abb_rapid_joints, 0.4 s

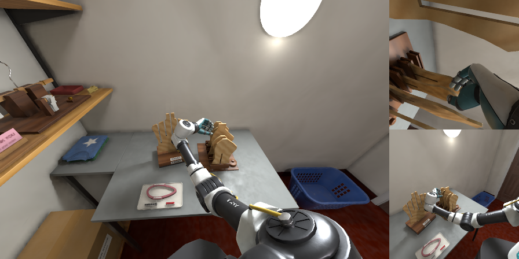R joints 38 9 65 -56 -80 2, 543 -475 203, -41 -76 -50, 88 -48 0, 16, tips 15 32 125, 21 62 126, 4 63 126, -12 63 121, -27 66 109. Torso joints 361. Base. Head -33 36. Camera 80 -51 696, 66 -44 -61, -54 -84 1
MoveAbsJ [38.3,8.6,65.0,-56.4,-80.0,1.8], vmax, fine, tool0;
g_MoveTo 15.8;
Set_thumb [14.7,31.7,124.6];
Set_index [21.2,62.4,125.6];
Set_middle [4.0,62.6,125.6];
Set_ring [-12.4,63.2,121.2];
Set_little [-27.1,65.6,109.3];
Set_torso [360.9];
Set_base [0.0,0.0,0.0];
Set_head [-33.0,36.0];

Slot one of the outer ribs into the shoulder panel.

MoveAbsJ [37.2,9.9,65.5,-55.2,-79.3,2.1], vmax, fine, tool0;
g_MoveTo 15.9;
Set_thumb [14.9,31.6,124.5];
Set_index [21.1,62.3,125.6];
Set_middle [4.0,63.1,125.8];
Set_ring [-12.5,63.9,121.3];
Set_little [-27.2,66.0,109.3];
Set_base [-0.1,0.0,0.0];
